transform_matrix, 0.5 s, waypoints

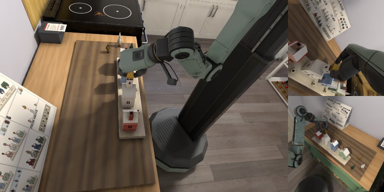R 514 -83 218, -19 -40 -90, 91 -42 0, 13, tips 20 33 149, 20 77 150, 8 54 76, -13 52 67. Base. Camera 765 324 695, -41 -47 -78, -86 49 15
matrix: 0.382 0.905 -0.186 0.514 0.814 -0.425 -0.396 -0.083 -0.437 0.000 -0.899 0.218; gripper: 0.013; thumb: 0.020 0.033 0.149; index: 0.020 0.077 0.150; middle: 0.008 0.054 0.076; ring: -0.013 0.052 0.067
base: 0.000 0.000 0.000

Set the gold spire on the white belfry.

matrix: 0.383 0.906 -0.182 0.513 0.806 -0.424 -0.413 -0.082 -0.451 0.011 -0.892 0.216; gripper: 0.000; thumb: 0.021 0.042 0.148; index: 0.021 0.068 0.148; middle: 0.008 0.053 0.076; ring: -0.013 0.051 0.068
